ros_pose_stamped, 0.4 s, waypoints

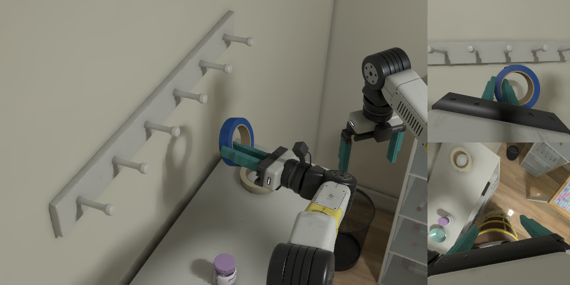R 494 -156 302, 0 0 -100, 0 -100 0, 110. L 593 141 336, 76 65 -3, 63 -74 -24, 19. Camera -504 525 1427, 70 -22 -68, -30 -95 0
right_pose: {position: {x: 0.4943, y: -0.1557, z: 0.3023}, orientation: {x: -1.000, y: 0.000, z: 0.001, w: 0.000}}
right_gripper: {position: 0.1100}
left_pose: {position: {x: 0.5930, y: 0.1412, z: 0.3362}, orientation: {x: -0.699, y: -0.166, z: -0.618, w: 0.319}}
left_gripper: {position: 0.0188}

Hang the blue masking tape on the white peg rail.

right_pose: {position: {x: 0.4944, y: -0.1556, z: 0.3023}, orientation: {x: -1.000, y: 0.000, z: 0.001, w: 0.000}}
left_pose: {position: {x: 0.5853, y: 0.1370, z: 0.4201}, orientation: {x: -0.568, y: -0.122, z: -0.716, w: 0.387}}
left_gripper: {position: 0.0000}
